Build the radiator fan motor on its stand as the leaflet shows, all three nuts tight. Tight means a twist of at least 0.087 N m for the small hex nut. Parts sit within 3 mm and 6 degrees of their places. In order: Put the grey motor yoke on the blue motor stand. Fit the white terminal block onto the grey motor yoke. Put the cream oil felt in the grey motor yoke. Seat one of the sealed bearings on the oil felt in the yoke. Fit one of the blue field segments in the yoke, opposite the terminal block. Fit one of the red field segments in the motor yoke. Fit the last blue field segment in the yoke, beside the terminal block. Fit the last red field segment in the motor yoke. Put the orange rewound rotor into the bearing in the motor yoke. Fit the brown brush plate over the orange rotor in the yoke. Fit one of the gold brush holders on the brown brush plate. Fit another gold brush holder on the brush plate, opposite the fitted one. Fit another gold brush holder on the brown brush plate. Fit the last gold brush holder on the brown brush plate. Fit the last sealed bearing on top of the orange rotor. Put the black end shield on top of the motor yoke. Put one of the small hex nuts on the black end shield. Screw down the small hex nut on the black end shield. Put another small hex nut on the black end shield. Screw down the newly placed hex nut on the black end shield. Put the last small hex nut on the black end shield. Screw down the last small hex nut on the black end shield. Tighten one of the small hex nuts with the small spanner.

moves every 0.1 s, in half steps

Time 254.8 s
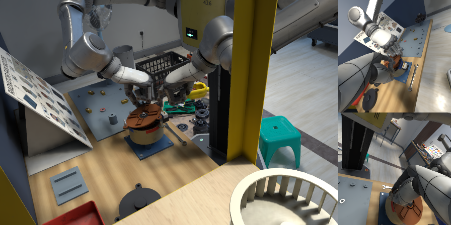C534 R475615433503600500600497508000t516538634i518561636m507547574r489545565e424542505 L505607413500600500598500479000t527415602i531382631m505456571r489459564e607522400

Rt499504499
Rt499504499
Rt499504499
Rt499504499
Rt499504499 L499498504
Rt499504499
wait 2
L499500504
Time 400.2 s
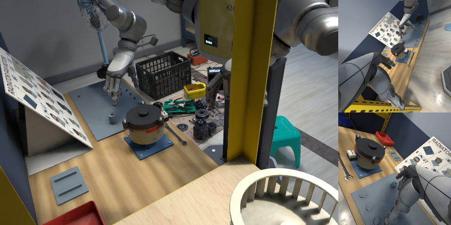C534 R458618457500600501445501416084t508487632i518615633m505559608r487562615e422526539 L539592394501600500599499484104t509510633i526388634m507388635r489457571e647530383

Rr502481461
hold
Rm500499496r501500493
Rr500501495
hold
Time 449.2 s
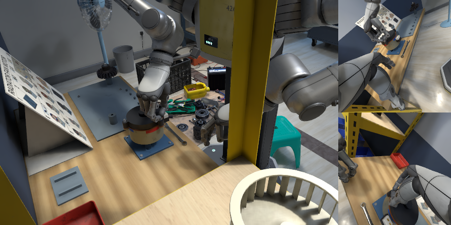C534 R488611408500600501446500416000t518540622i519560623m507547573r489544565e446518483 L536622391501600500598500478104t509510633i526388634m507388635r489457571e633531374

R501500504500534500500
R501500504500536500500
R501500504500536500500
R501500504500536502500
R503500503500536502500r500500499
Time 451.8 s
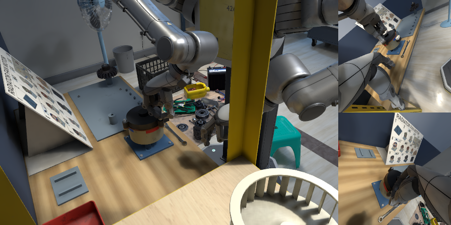C534 R488611409500600501408500540000t518540622i519560624m507548568r489546561e467526462 L535622391501600500598500478104t509510633i526388634m507388635r489457571e633531374

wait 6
Rt501508497i501495498
Rt500504498i500497499
Rt500499500i500501500
hold
Rt500499500
R500498502t500499500i500502500
Rt500498500i500502500
Rt499495500i499506500m500499502r500499502
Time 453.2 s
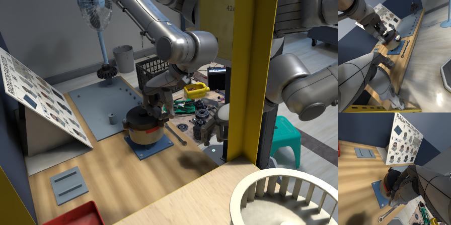C534 R488611410501600501408500540001t518538622i519562624m507548568r489546561e467526462 L535622391501600500598500478104t509510633i526388634m507388635r489457571e633531374

Rt499495500i499506500m500499506r500499505
Rm500498508r500499506
Rm499499508r500499506
Ri500501500m499500506r500499505
Rr500499504
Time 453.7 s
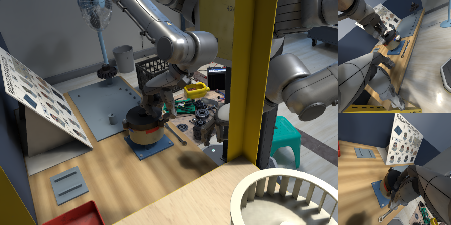C534 R488611409501600501408500540007t517534622i518568624m507546578r489544569e467526462 L535622391501600500598500478104t509510633i526388634m507388635r489457571e633531374

hold
Rm500501502
hold
Ri500499500
hold
R500500502500492500500
R500502502500482500500
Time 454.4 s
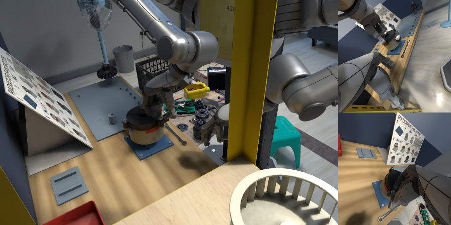C534 R488611409501600501407500536008t517534622i518568624m507547580r489544571e467526462 L535622391501600500598500478104t509510633i526388634m507388635r489457571e633531374

R499502502498474500500
R499500502498472499500
R499498504500472500500
R501498504500470500500
R501498504500468500500
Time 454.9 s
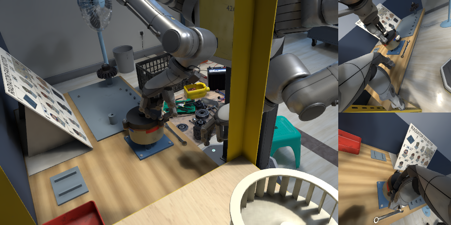C534 R488612409501600501400501509008t517534622i518568624m507547580r489544571e464523464 L535622391500600500598500478104t509510633i526388634m507388635r489457571e633531374

R499498504500468500500
R499498502500468500500
R500496502500468500500
R501496504498468500500
R501498504498468499500
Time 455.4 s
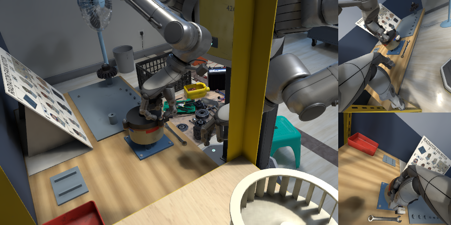C534 R488612409500600501403500477008t517534622i518568624m507547580r489544571e461520468 L535622391500600500598500478104t509510633i526388634m507388635r489457571e633531374

R499498502500466498500
R499498502500466500500
R499498502500466500500
R500498502500464500500
R499496502498466500500
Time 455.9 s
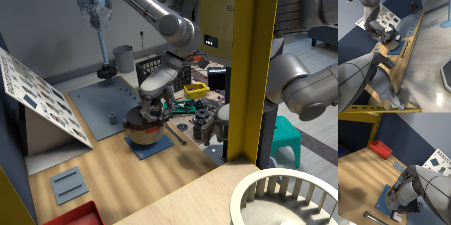C534 R488612409500600501415501447008t517534622i518568624m507547580r489544571e455519474 L535622391500600500598500478104t509510633i526388634m507388635r489457571e633531374

R499498504498466499500
R501498504500466498500
R500498502500464500500
R500498502500464500500
R500498502500466498500
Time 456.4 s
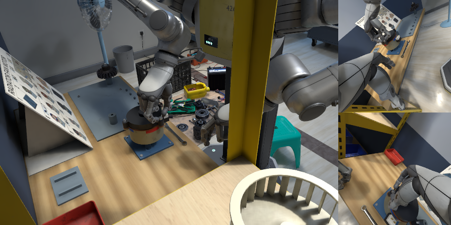C534 R488612408500600501438501422008t517534622i518568624m507547580r489544571e449518480 L535622391500600500598500478104t509510633i526388634m507388635r489457571e633531374

R500498502500466498500
R499498502498466500500
R499498502498468500500
R499498502500468498500e481504523
R500498502500468498500e481506521
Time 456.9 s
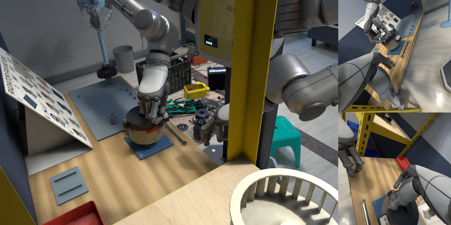C534 R488612408499600501466501406008t517534622i518568624m507547580r489544571e443519486 L535622391500600500598500478104t509510633i526388634m507388635r489457571e633531374

R500496502500468498500
R499498504500468500500
R499500504500470500500
R500500502500470498500
R500498502500470498500
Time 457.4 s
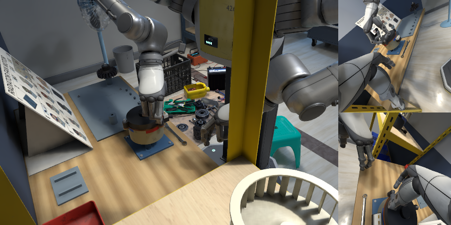C534 R489611408499600501495501400008t517534622i518568624m507547580r489544571e437522492 L535622391500600500598500478104t509510633i526388634m507388635r489457571e633531374

R499498502500472498500
R500498502500474498500
R500500502500482498500
hold
R500498502498498500500
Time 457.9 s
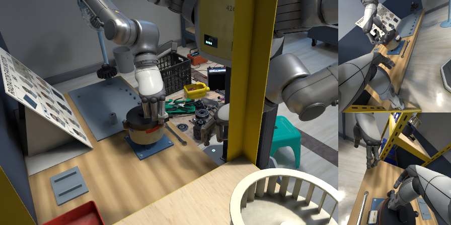C534 R489612408499600501512501401008t517534622i518568624m507547580r489544571e434525495 L535622391501600500598500478104t509510633i526388634m507388635r489457571e633531374

hold
R501498504500500500500
Rt500504500i500496500
Rt501505500i501495500
Rt501505500i501495500
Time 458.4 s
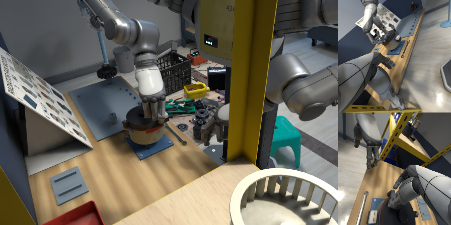C534 R489611408499600501512501401003t517537622i519564624m507547580r489544571e434525495 L535622391501600500598500478104t509510633i526388634m507388635r489457571e633531374

Rt501505500i501494500
Rt501505500i500495500
Rt500501500i500495500
Rt500502499i500498499
Rt501505498i501495497m500500498r500500499
Rm500500496r500500497
